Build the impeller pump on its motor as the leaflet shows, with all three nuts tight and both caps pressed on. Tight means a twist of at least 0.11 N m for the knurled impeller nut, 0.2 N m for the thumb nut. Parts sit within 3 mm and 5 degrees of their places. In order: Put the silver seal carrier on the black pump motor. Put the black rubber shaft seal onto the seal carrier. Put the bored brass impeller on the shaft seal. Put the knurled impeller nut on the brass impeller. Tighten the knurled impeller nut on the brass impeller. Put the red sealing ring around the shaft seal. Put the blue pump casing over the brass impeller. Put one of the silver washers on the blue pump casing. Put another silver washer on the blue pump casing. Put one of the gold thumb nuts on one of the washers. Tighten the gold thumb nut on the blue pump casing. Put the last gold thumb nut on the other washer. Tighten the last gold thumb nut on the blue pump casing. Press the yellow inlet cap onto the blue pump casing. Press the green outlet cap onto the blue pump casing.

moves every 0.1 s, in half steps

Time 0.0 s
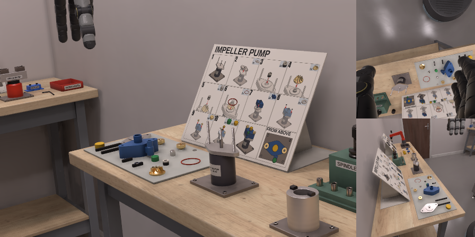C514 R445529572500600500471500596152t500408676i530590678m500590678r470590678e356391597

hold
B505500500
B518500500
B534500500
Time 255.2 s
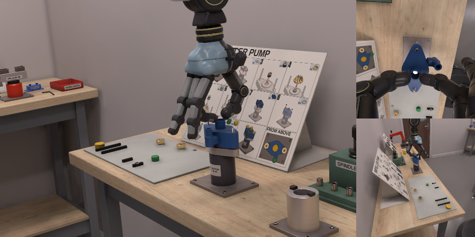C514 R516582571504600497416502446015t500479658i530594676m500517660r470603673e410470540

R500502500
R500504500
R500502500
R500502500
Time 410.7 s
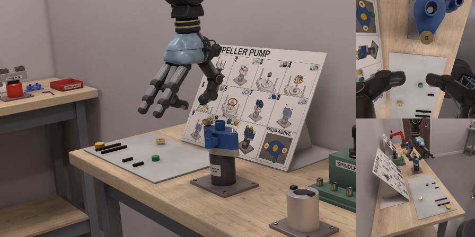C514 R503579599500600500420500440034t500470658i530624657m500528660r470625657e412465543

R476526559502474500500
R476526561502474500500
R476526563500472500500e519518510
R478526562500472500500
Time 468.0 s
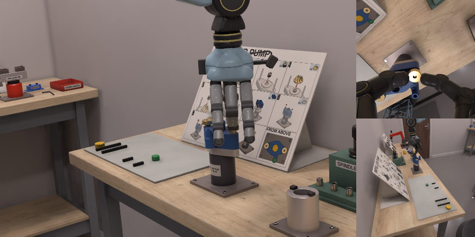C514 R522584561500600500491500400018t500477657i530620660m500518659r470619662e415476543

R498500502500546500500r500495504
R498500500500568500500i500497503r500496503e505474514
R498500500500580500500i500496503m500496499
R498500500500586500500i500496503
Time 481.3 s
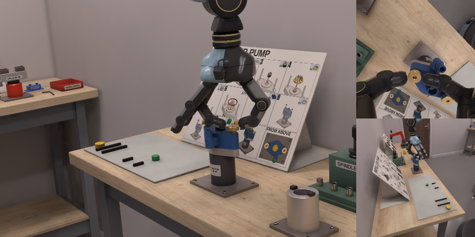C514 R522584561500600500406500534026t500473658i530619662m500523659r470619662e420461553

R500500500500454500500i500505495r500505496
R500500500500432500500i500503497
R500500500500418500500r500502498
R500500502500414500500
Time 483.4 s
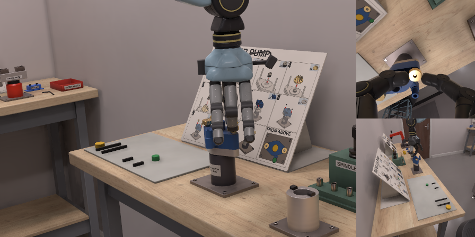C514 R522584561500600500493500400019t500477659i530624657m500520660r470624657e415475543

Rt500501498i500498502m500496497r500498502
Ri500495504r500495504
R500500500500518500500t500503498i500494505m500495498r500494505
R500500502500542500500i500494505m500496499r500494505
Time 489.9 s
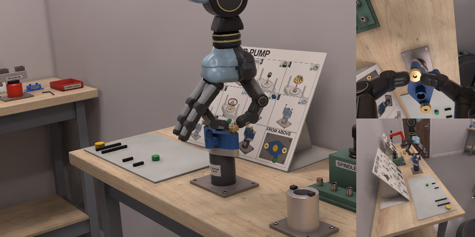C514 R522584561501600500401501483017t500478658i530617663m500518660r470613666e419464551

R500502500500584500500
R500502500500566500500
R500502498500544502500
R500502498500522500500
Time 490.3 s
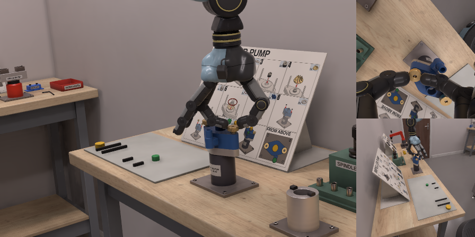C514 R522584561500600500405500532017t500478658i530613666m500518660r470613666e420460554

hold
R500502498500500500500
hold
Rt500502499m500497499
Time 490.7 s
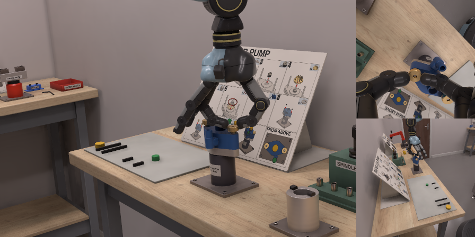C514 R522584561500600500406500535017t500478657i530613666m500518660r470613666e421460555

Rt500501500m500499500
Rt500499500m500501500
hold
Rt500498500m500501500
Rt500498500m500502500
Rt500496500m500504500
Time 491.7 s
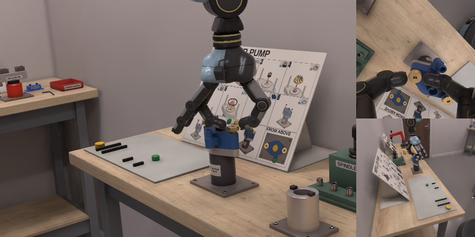C514 R522585561500600500406500534027t500473657i530618663m500524660r470618663e420460554

R498500502500472500500i500507494r500507494
R498498500500450500500i500505496r500505496
R498498498500430500500r500503497
R498500498500418500500i500502499
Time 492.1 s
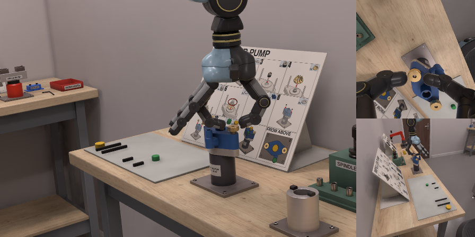C514 R522584561500600500400500494027t500473657i530624657m500524660r470623658e419462552

R498502500500412500500
R500500500500412500500m500500501r500503497e487534473
R500498500500414500500i500501499r500503497
R500500500500414500500r500503497
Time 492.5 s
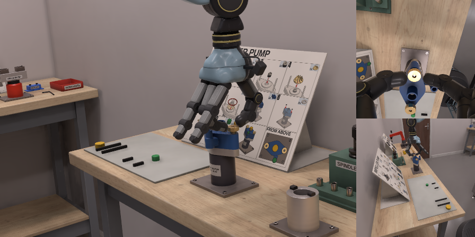C514 R522584561500600500424500435027t500473657i530624658m500524660r470619662e417469547

R502500500500414500500
R500502500500414500500r500506495
R500502500500416500500
R498500500500430500500r500505496
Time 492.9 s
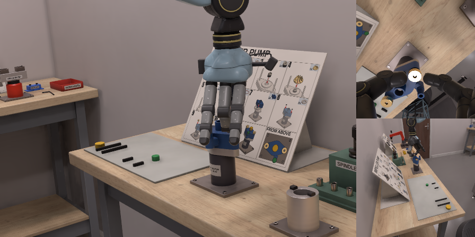C514 R522585561500600500476500403027t500473657i530623658m500524660r470623659e416473544

R500500500500450500500r500503497
R500500500500474500500
hold
hold
R500498500500500500500
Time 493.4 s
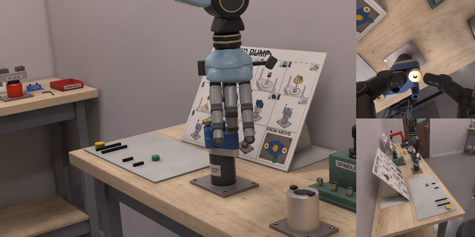C514 R522585561500600500493500400027t500473657i530623658m500524660r470625657e415475543

hold
R500500500
Rt500502501m500498500
Rt500505501m500495500
Rt500505500m500495499
Rt500505500m500495500
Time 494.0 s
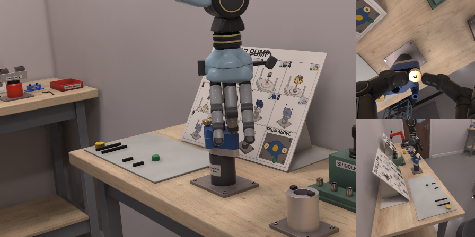C514 R522585561500600500493500400019t500477658i530623658m500520661r470625657e415475543

Rt500500499i500501499m500498499
Rt500503498i500499501m500493497r500495504
Rt500506496i500495504m500488493r500493506
Ri500492507m500489494r500493506
R500500500500502500500t500505498i500492506m500492497r500492506
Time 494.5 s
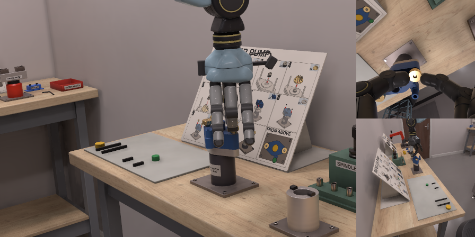C514 R522585561500600500493500400018t500477657i530617664m500518660r470618663e415475543

R500500500500522500500t500503499m500495498r500492506
R500498502500546500500r500493505
R500500502500568500500i500499501r500497502e508472517
R500500500500582500500
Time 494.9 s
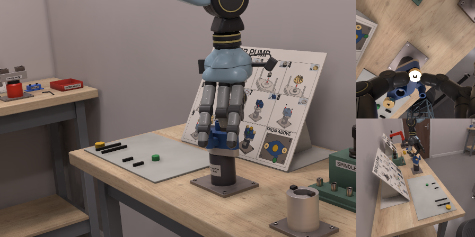C514 R522585561500600500456500410018t500477658i530613666m500518660r470611668e416472545

R500500500500586500500i500500499r500502499
R500500500500586500500i500502498
R500500500500588500500i500501499
R500500500500588500500
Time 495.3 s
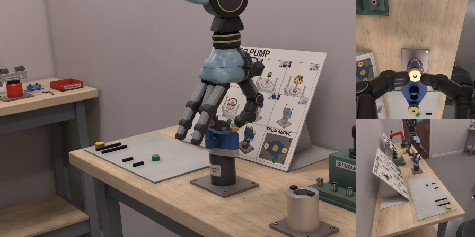C514 R522584561500600500411500454017t500477658i530614665m500518660r470613667e417467548

R500502500500588500500r500501499
R500502500500586500500
R500502498500586500500
R500502498500574500500
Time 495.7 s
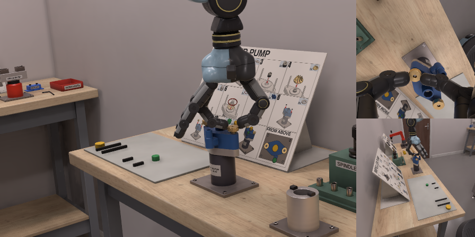C514 R522584561501600500401501516017t500478657i530614666m500518659r470614666e419462552

R500502498500554502500
R500502498500530502500
R498502498500512500500
hold
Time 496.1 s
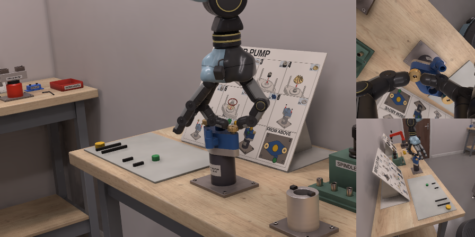C514 R522584561501600500406501535017t500478657i530614666m500518659r470614666e420460554

hold
Rt500501499m500497499
Rt500501500m500499500
Rt500499500m500501500
R500502500
Rt500498500m500502500
Rm500502500
Rt500496500m500504500
hold
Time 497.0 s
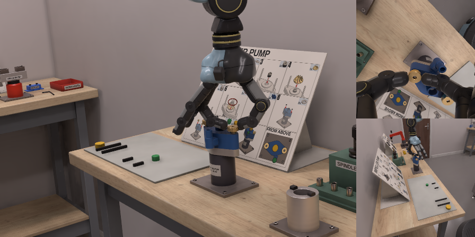C514 R522585561500600500406500535022t500475657i530614666m500521659r470614666e420461554

Rt500498500i500503498m500503500r500503498
Ri500507495r500507495
R500500500500492500500t500500501i500508494r500508494
R500500500500470500500i500506495r500506495
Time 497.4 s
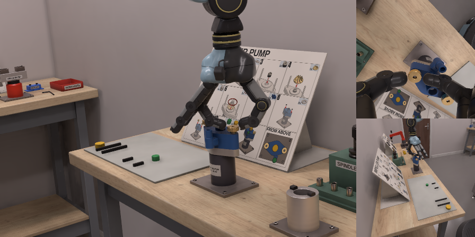C514 R522585561501600500405500533027t500473657i530620661m500523660r470620661e420461554

R498498500500446500500i500504496r500504497
R498498498500428500500
R500498498500418500500i500503497m500501501
R500502500500414500500i500503497
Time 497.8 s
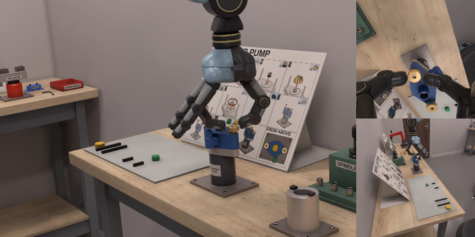C514 R522584561500600501401500485027t500473658i530621661m500524660r470624658e418464550

R500502500500412500500r500501499e490530477
R500500498500412500500
R500500498500414500500i500503497
R500500500500414500500
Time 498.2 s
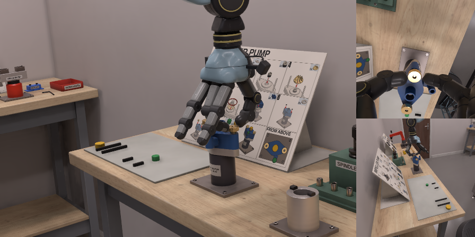C514 R522584561500600500430500428027t500473658i530620661m500524660r470625657e417470546

R500502502500414500500i500503497
R500500500500416498500i500503497
R500500502500432500500i500503497
R498500500500452500500i500503497
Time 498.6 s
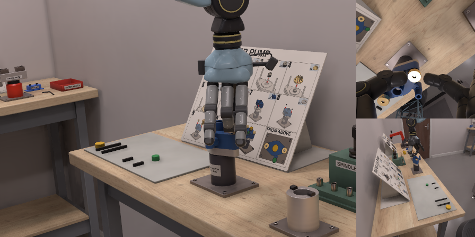C514 R522585561500600500482500402027t500473658i530618663m500524660r470625657e415474544

R500500502500476500500i500503497
hold
Ri500505496
Ri500506495
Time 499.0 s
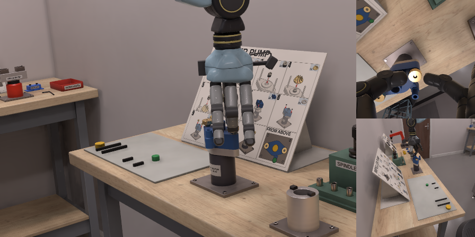C514 R522585561500600500493500400027t500473658i530616664m500524660r470625657e415475543

Rt500502500i500509492m500498500
Rt500505500m500495500
Rt500505500m500495500
Rt500504500m500495500
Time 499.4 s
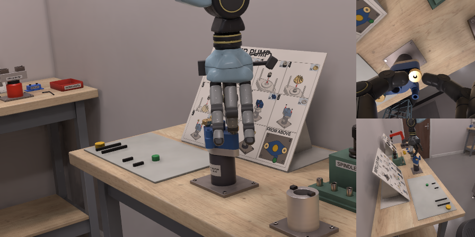C514 R522585561500600500493500400021t500476658i530621661m500521661r470625657e415475543

Rt500500499m500498498
Rt500502498i500501499m500493496r500495504
Rt500505497i500497502m500490495r500493506
Rt500502498i500496504m500495498r500492506
R500500500500504500500t500502499m500496499r500492506
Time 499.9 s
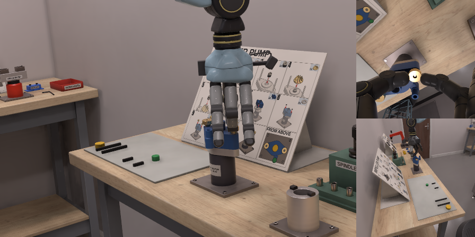C514 R522585561500600500493500400018t500477657i530616665m500518659r470618662e415475543

R500500500500524500500i500502499r500494505
R500498500500548500500t500503499i500501499
R500500500500570500500e508472515
R500500500500582500500i500501499r500500499
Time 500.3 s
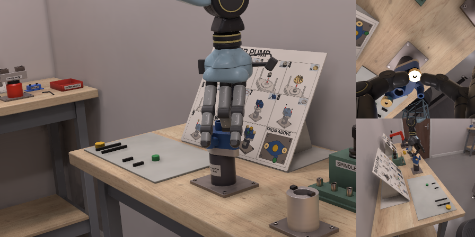C514 R522585561500600500462500407018t500477657i530614666m500518659r470613667e416472545

R500500500500586500500
R500500498500588500500m500496499r500501499
R500502498500588500500
R500502498500588500500
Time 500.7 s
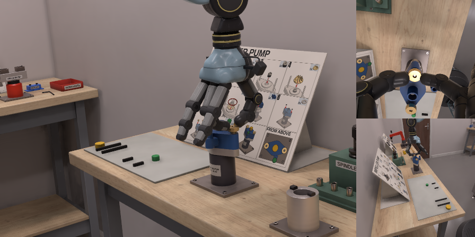C514 R522584561500600501414501449018t500477657i530615665m500518660r470614666e418467548

R500502498500586500500
R500502498500586500500
R500502500500586502500
R500502500500572502500
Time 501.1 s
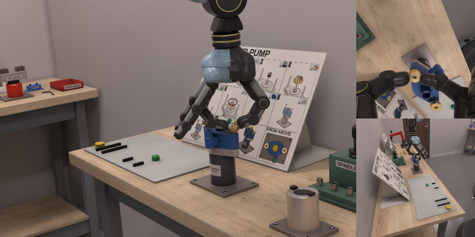C514 R522584561501600500400500510017t500477657i530615665m500518660r470613666e419462552

R500502500500552500500
R500502500500528500500
R500502500500510500500
R500502500
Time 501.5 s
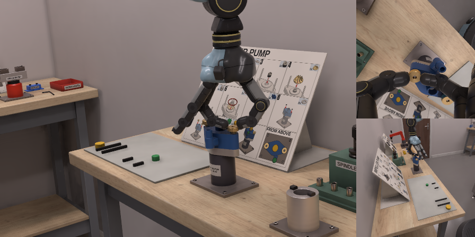C514 R522584561500600500406500535017t500477657i530615665m500518660r470613666e420460554

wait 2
Rm500497499
Rt500501500i500501499m500499500
Rt500499500i500501500m500501500
hold
Ri500501499m500501500
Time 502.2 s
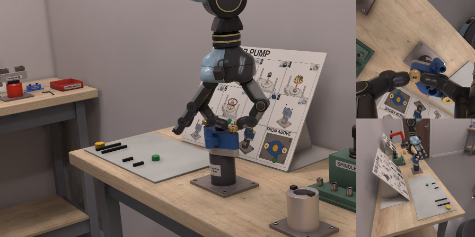C514 R522585561501600500406500535018t500477657i530614666m500518660r470613666e420460554

Rt500498500i500499501m500502500
Rt500497500i500498502m500503500
Rt500495500i500499501m500504500
Rt500497500i500503498m500504500r500503498
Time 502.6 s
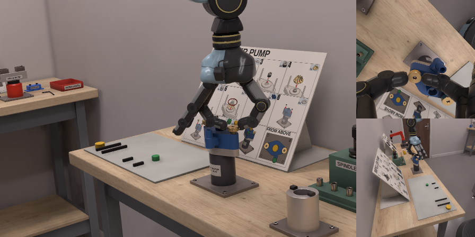C514 R522585561500600500406500534024t500474657i530613666m500521660r470613666e420461554

Rt500499500i500507494r500507495
Rt500501501r500508494
R500498500500480500500i500508493r500507494
R500498500500456500500i500509492
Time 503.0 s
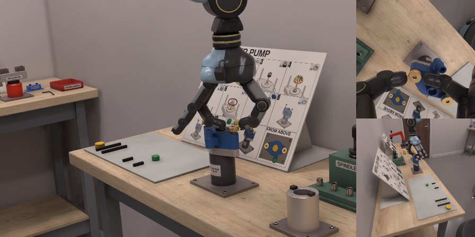C514 R522585561500600501404500529027t500473658i530616664m500524660r470621660e420461554

R498500498500432500500i500509492r500503497
R498502500500418500500i500508493
R498502500500412500500i500505496
R500500500500412500500
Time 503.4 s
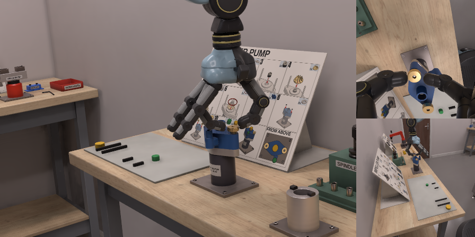C514 R522585561500600501403500474027t500474658i530624658m500524660r470624657e418465550

R500500500500412500500e490530479
R500500500500412500500
R502500500500414500500
R500500500500414500500
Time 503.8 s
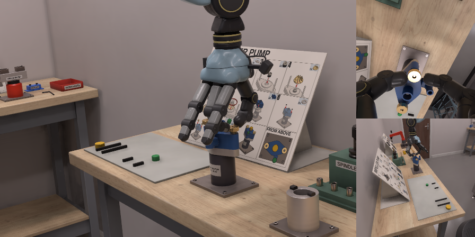C514 R522585561500600500439500421027t500474658i530625657m500524660r470624657e417471546

R500500502500414498500
R500500502500426500500
R500500500500446500500
R500500500500470500500
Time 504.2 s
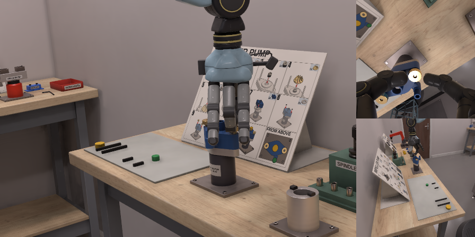C514 R522585561500600500488500401027t500474658i530625657m500524660r470624657e416475543

R498500500500488500500
hold
hold
hold
Rt500504500m500496500
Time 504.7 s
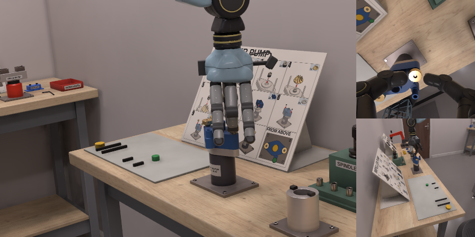C514 R522585561500600500493500400026t500474658i530625657m500524660r470624657e415475543

Rt500505500
Rm500496500
Rt500504500m500496500
Rt500499500m500499500
Rt500501498i500498502m500496498r500497502
R500500498500518500500i500496504r500494505
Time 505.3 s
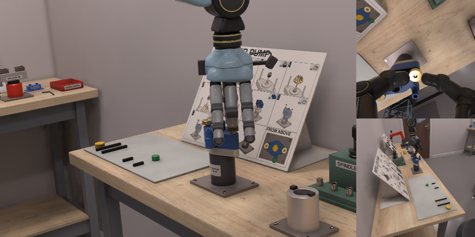C514 R522585561500600500493500400019t500477658i530625657m500520660r470623658e415475543

R500500500500542500500t500503498i500495504m500495498
R500500500500564500500t500503499i500496503r500496503e508474515
R500500500500580500500i500497503m500497499r500495504
R500500500500586500500i500495504
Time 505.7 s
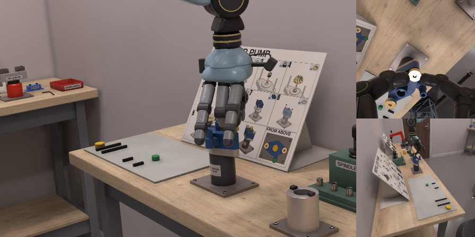C514 R522584561500600500452500412017t500477657i530619662m500518659r470617663e416471546

R500502500500588500500t500503499r500496503
R500502500500588500500i500498502
R500502500500588500500i500498501m500497499
R500502500500586500500t500504499m500496499r500498502
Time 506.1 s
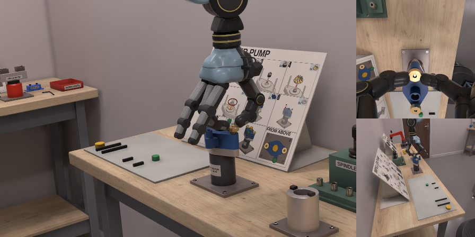C514 R522584561500600501409501459017t500478657i530615665m500518659r470614665e418466549

R500502500500588500500m500495498r500496503
R500502500500590502500t500505498i500495503m500494498r500495503
R500502500500578502500i500494504m500493498r500495503
R500502500500558500500t500506497i500493504m500492497r500495503
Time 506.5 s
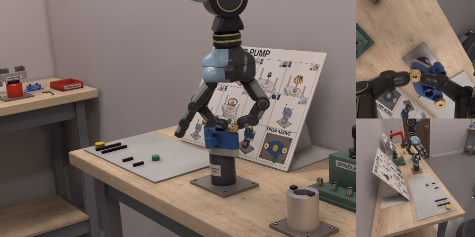C514 R522584561500600500402500520017t500478658i530610668m500518659r470609669e420461553

R500502500500534500500i500494504m500491496r500496503
Rt500507497i500495503r500495503
R500502502500502500500i500495503m500490496r500495503
Rt500508496i500495503m500489495r500495502
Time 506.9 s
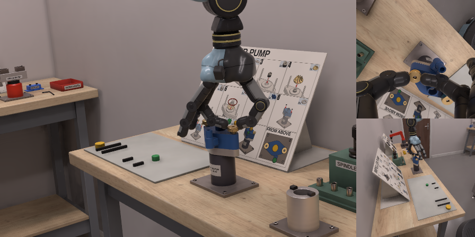C514 R522584561501600500406500535017t500478658i530603672m500518659r470603673e420460554

Ri500495502r500495502
Rt500504498i500499500m500495498r500499500
Rt500499500i500503498m500499500r500504499
Rm500501500
Rt500499500r500502499
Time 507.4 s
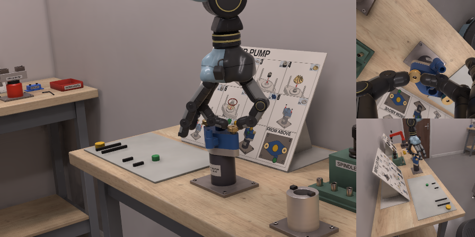C514 R522584561500600500406500535017t500477658i530602672m500518659r470604672e420460554

Rt500498500m500502500
Rt500497500m500503500
Rt500493500i500503499m500506500r500503498
Ri500511493m500507501r500512492
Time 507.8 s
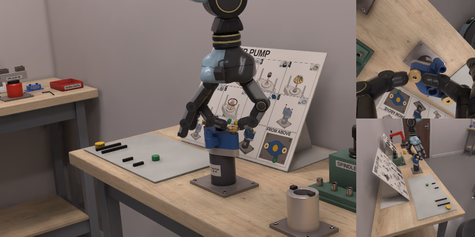C514 R522585561500600500406500534024t500474658i530604672m500522659r470604672e420460554

Ri500514491r500515490
Ri500514490r500514490
Ri500511492m500502500r500510492
Ri500507494m500501500r500507495
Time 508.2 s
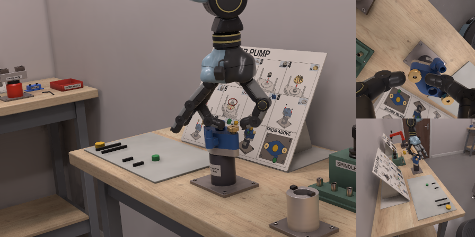C514 R522585561500600500406500534033t500470657i530620661m500527660r470620661e420460554

R500500500500490500500
R500500500500472500500i500502498r500502498
R500500500500450500500
R500500498500436500500r500501499
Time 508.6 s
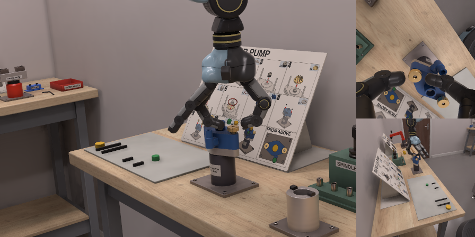C514 R522585561500600500401500515034t500470657i530624657m500527660r470624658e420462553

R500500500500428500500
R500500500500426500500
R500500500500438500500
R498500500500456500500
